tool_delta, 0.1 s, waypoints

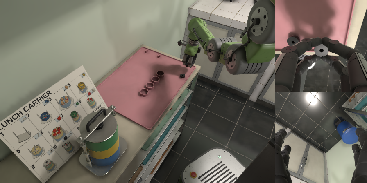R 692 659 1084, 0 100 0, -99 0 -12, 126, tips 18 -74 147, 18 74 147, -18 74 147, -18 -74 147. L 311 798 1003, 0 100 1, 56 0 83, 0, tips 19 8 145, 18 -7 145, -18 -8 145, -18 8 145. Base. Camera 859, 0 72 69, 100 0 0

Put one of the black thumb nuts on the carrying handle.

R500501500500500500500i500500500m500500500r500500500 L500501497500500499500t500496498i500507497m500508497r500493497 B500500500
